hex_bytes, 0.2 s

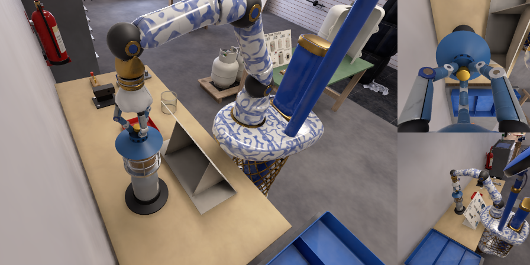R -130 452 444, 0 100 0, 100 0 7, 23, tips 0 -21 146, 17 9 146, -17 10 146. Base. Camera 839, 7 71 70, 99 -10 0

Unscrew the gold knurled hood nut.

800800800800800800C478007D18008328267FF7C3826801800800800
